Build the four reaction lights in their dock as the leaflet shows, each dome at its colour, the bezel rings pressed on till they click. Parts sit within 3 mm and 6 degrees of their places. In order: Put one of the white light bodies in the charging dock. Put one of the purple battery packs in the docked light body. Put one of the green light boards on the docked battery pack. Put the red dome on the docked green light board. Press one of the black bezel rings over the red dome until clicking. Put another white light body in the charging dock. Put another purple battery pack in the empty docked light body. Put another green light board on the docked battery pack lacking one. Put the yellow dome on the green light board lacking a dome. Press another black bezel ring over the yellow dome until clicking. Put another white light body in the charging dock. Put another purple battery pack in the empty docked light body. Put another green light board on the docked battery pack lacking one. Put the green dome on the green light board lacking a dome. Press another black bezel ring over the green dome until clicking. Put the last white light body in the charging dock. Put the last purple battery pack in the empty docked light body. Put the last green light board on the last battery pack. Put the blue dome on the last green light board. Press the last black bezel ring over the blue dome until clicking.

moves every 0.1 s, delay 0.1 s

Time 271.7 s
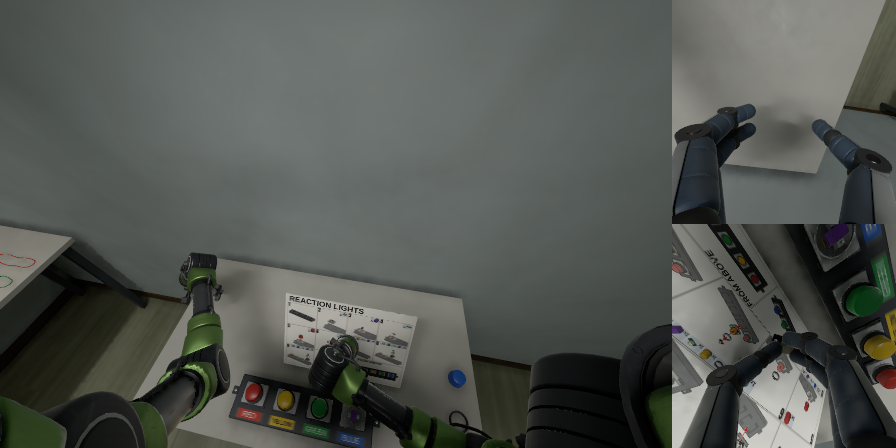C549 R501716300496600506438503421003t500490644i512507645m488513646e569656238 L377721356500600500401500512062t500540645i512461647m488461647e428649276

R448504508500491503500
R465504506500493502500
R481502503
hold
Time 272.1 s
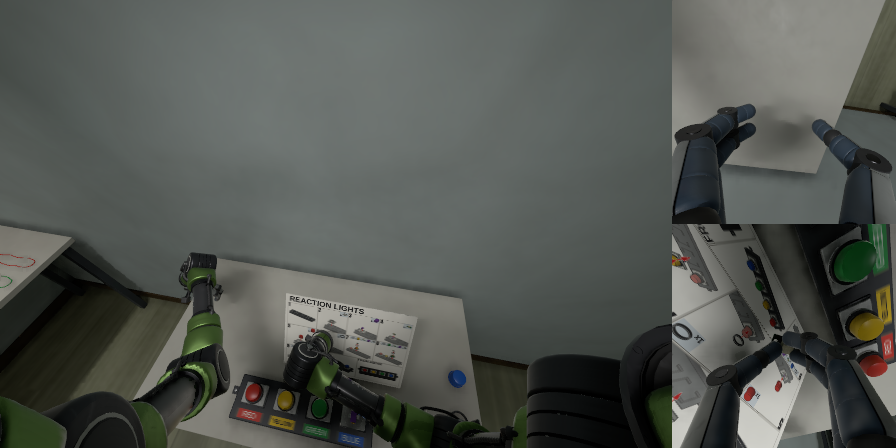C549 R485717303493600506446501416003t500490644i512507645m488513646e557657245 L377721356500600500401500512062t500540645i512461647m488461647e429649276

Rt500509496m500486493
hold
hold
hold
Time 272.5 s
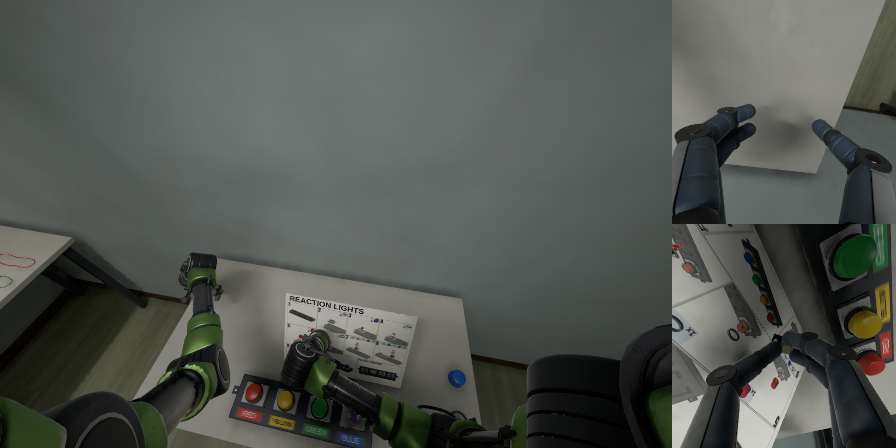C549 R484717303493600506447501415003t500489644i512507645m488512646e556657246 L377721356500600500401500512062t500540645i512461647m488461647e428649276

hold
R501500499
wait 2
B498502497
B492507490
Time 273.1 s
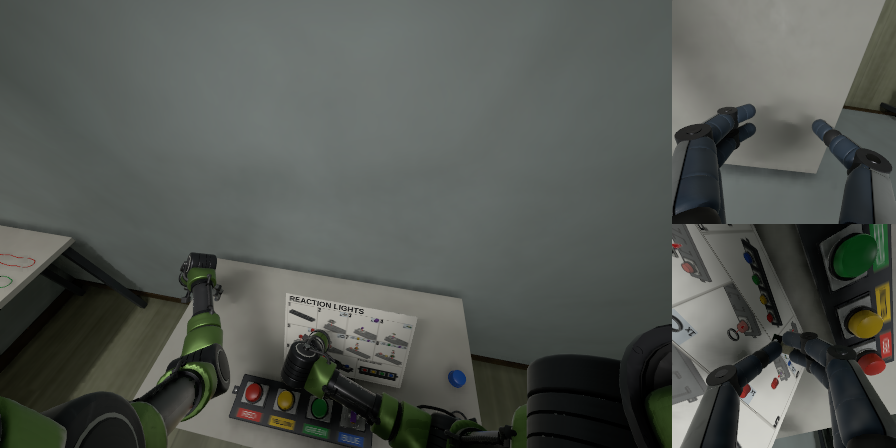C549 R484717303493600506447501415003t500489644i512507645m488512646e556657246 L377721356500600500401500512062t500540645i512461647m488461647e428649276

B483514479
Ri500498500m500486494 B474522467
R499498495501500500500 B467530458
B461536450
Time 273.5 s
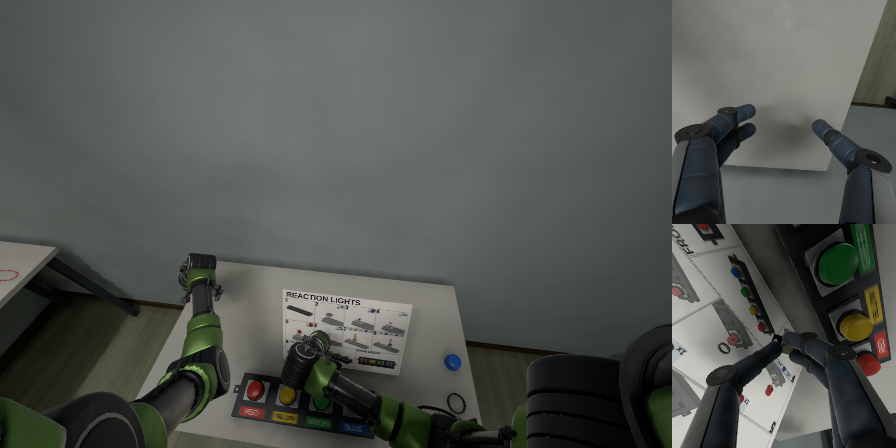C549 R483717301492600505447501415003t500489644i512507645m488512646e556657247 L376721354500600500401500512062t500540645i512461647m488461647e428649274

B456539444
R498500500 B454542439
B453544437
B453544438
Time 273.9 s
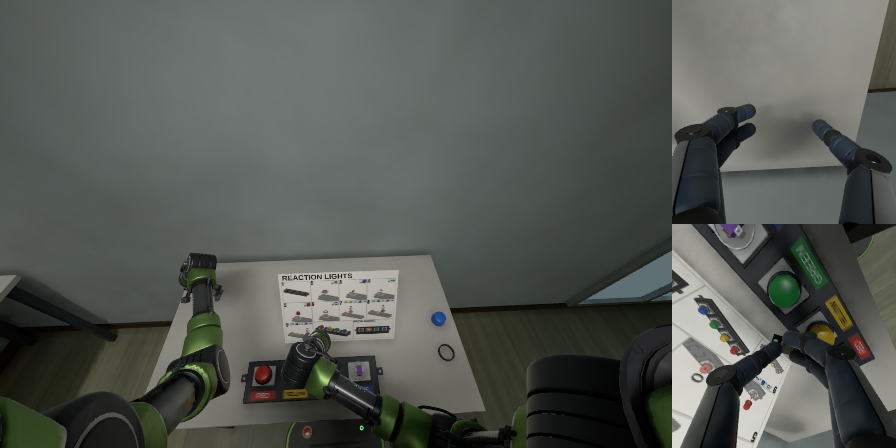C549 R484717303492600506447501415003t500489644i512507646m488512646e557657251 L377720356500600500401500512062t500540645i512461647m488461647e429649277

B455541441
B459538445
B463533452
B469527460
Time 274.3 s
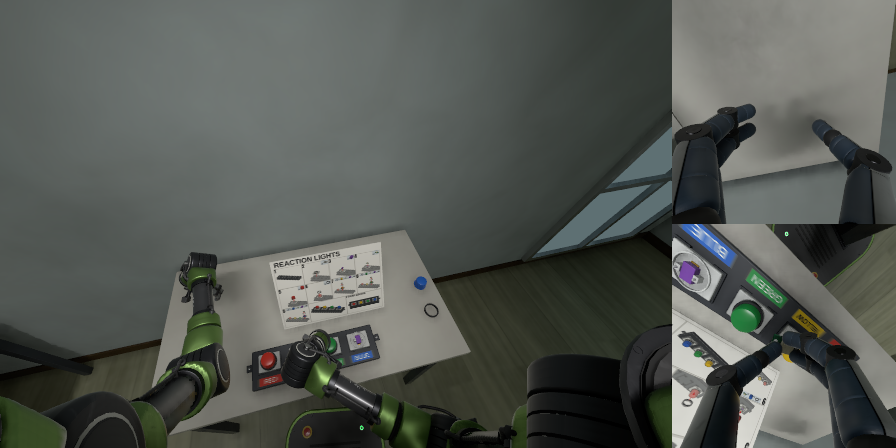C549 R484717304493600506447501415003t500489644i512507646m488512646e556657247 L377721357500600500401500512062t500540645i512461647m488461647e429648277

B477520470
B486513481
B495505492
B503496492
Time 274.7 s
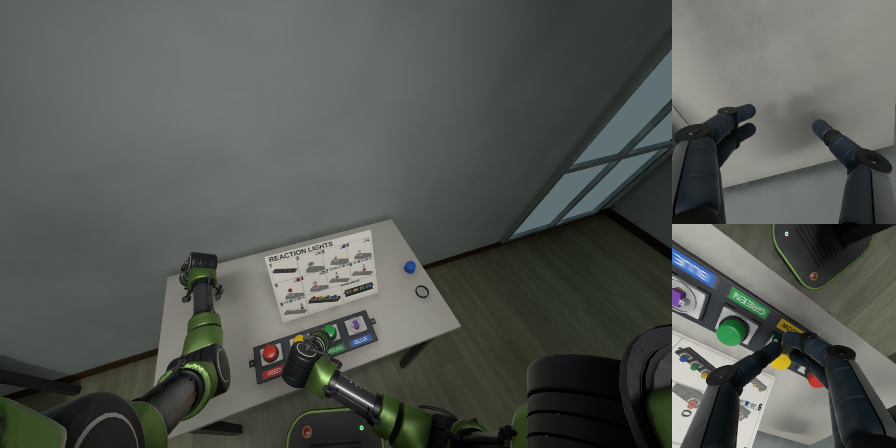C549 R484717304493600506447502415003t500489644i512507646m488512646e557657248 L378721357500600500401500512062t500540645i512461647m488461647e430649278

B511488480
B518481465
B523474453
B528468442
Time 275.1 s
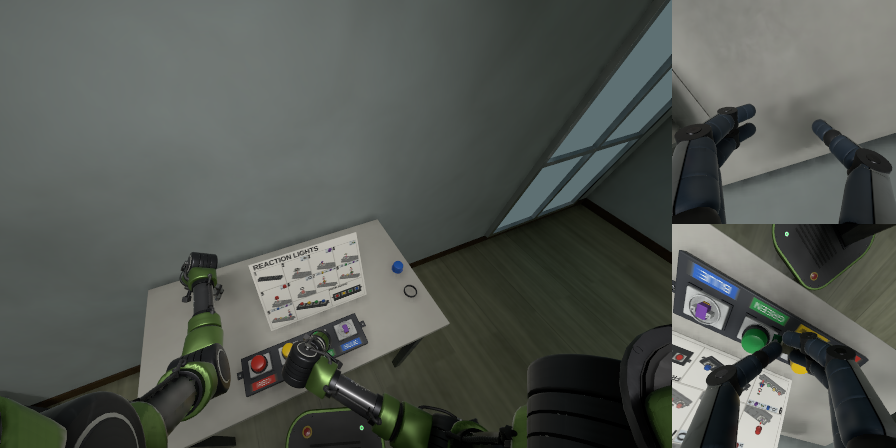C549 R485717304493600506447502415003t500489644i512507646m488512646e556657246 L378721357500600500401500512062t500540645i512461647m488461647e428649274

B531464434
B533462430
B534461428
B534462430
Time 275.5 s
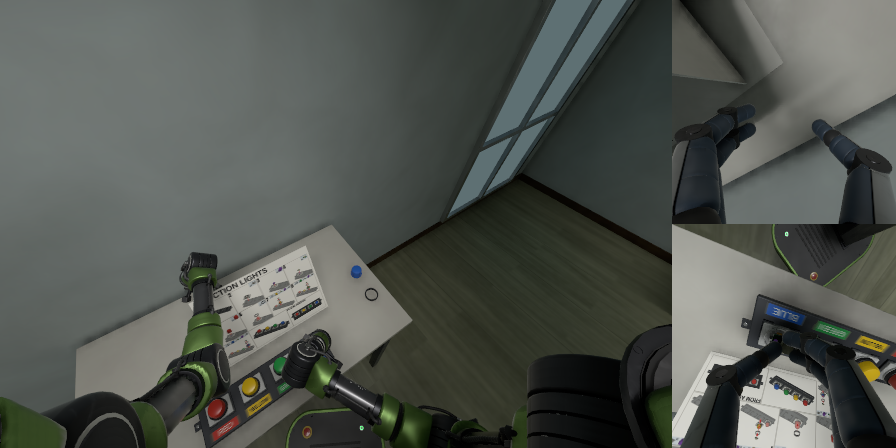C549 R484717303493600506447501415003t500489644i512507646m488512646e554657244 L377721356500600500401500512062t500540645i512461647m488461647e426648271

B531464435
B527469443
B522475453
B516482465
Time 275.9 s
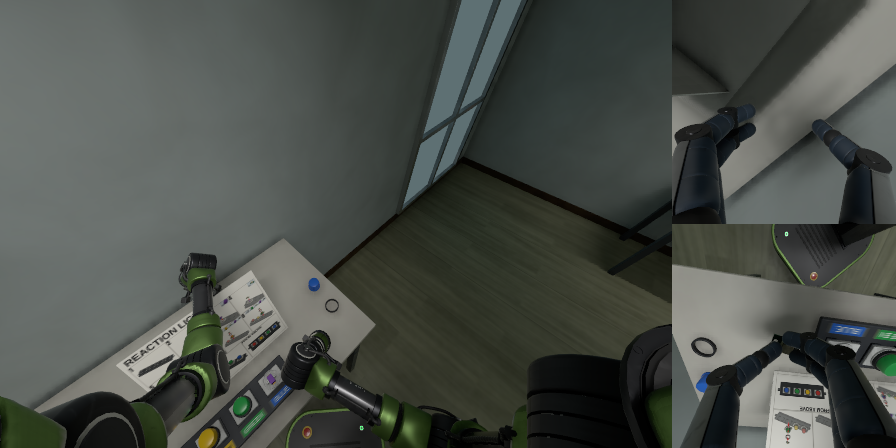C549 R483717302492600506447501415003t500489644i512507646m488512646e553657244 L376721355500600499401500512062t500540645i512461647m488461647e425649271

B510489480
hold
hold
hold
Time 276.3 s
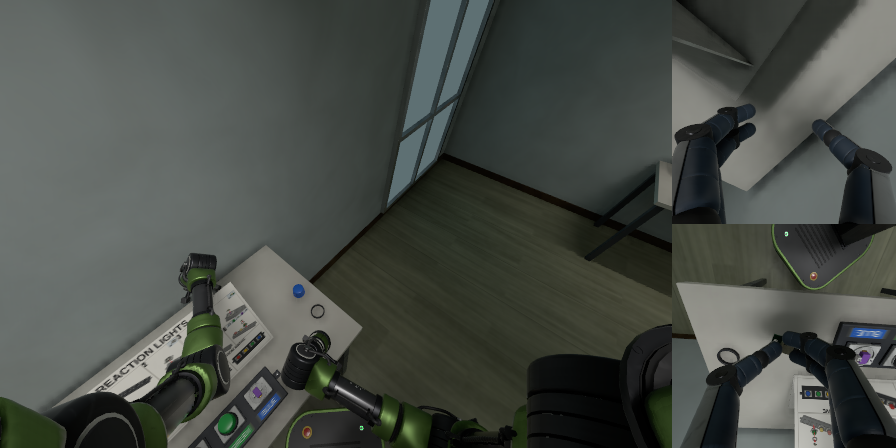C549 R483717302492600506447501415003t500489644i512507646m488512646e555657245 L376720355499600500401499512062t500540645i512461647m488461647e427649274

hold
hold
hold
hold
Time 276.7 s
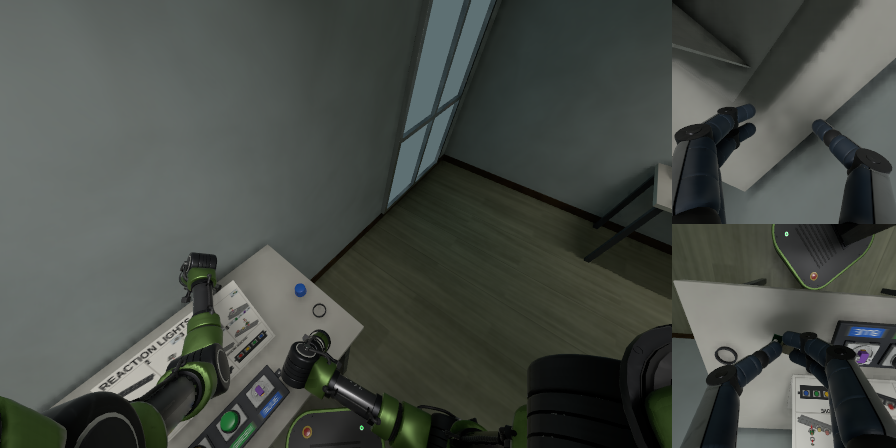C549 R484717303493600506447501415003t500489644i512507646m488512646e556657246 L377721356500600500401500512062t500540645i512461647m488461647e429649276

hold
hold
hold
hold
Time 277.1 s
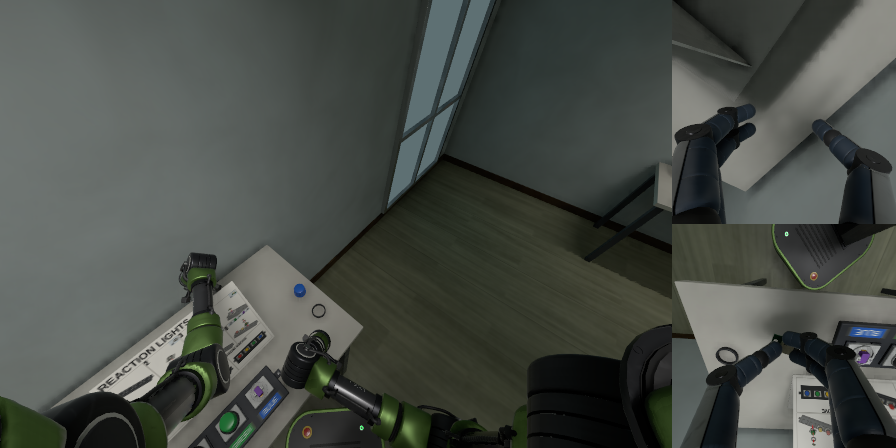C549 R484717303492600506447501415003t500489644i512507646m488512646e556657246 L377721356500600500401500512062t500540645i512461647m488461647e428649276

hold
hold
R489505495500501500500
R476514490500502500500
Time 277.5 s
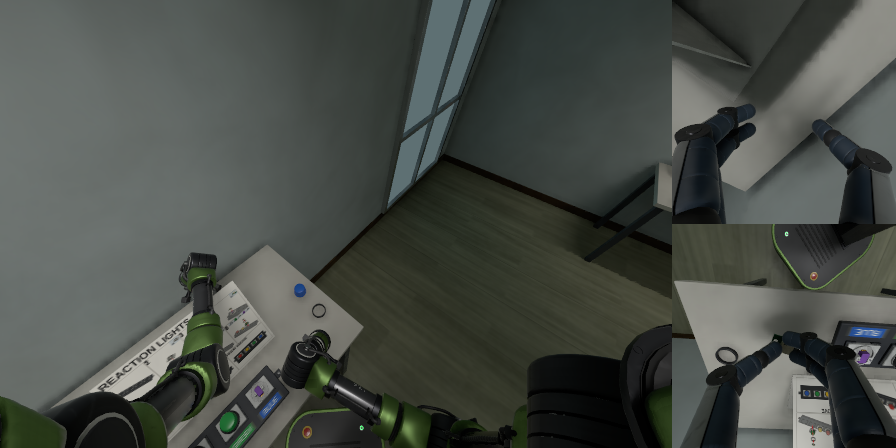C549 R484717303492600506447501415003t500489644i512507646m488512646e556657246 L377721356500600500401500512062t500540645i512461647m488461647e428649276

R468535487
R469555487500502500500
R478568490
R488570493t500508497i500497499
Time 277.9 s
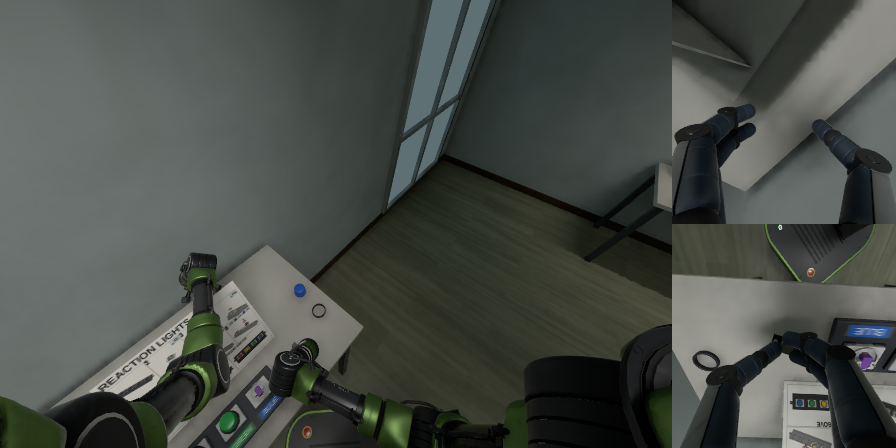C549 R474729300493600506445502416003t500489644i512507646m488512646e548657249 L377721356500600500401500512062t500540645i512461647m488461647e429649276

R496560496
R500546497
R501528498
hold
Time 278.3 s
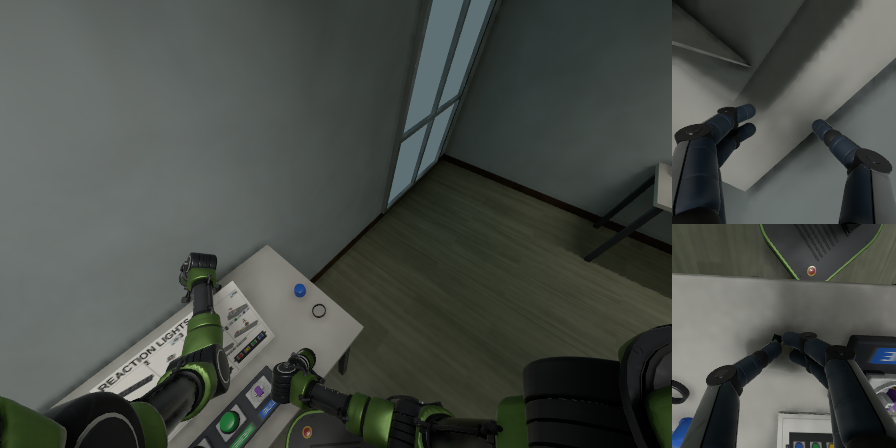C549 R472748299493600506445501417003t500489644i512506646m488512646e540656252 L377721356500600500401500512062t500540645i512461647m488461647e429649276

hold
hold
hold
hold
R502504499t500504498i500499499m500493497
